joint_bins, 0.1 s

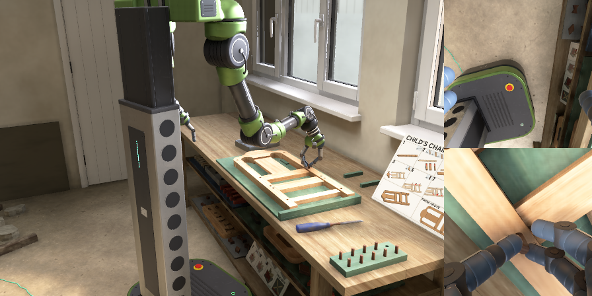R joints -9 20 76 -27 -79 -124, 605 -175 55, -12 9 -99, -68 72 15, 4, tips 0 -5 143, 12 20 147, -12 12 146. L joints 58 -20 129 39 -97 111, 276 401 114, -1 0 -100, 94 -35 -1, 111, tips 0 65 146, 12 -63 147, -12 -63 147. Torso joints 601. Base. Camera -853 -1361 774, 59 74 -32, 78 -63 -3

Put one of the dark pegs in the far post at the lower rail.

128 128 127 128 129 129 0 128 128 128 128 128 128 128 128 128 128 128 128 128 128 128 224 128 128 128 128 128 128 128 128 128 128 128 128 128
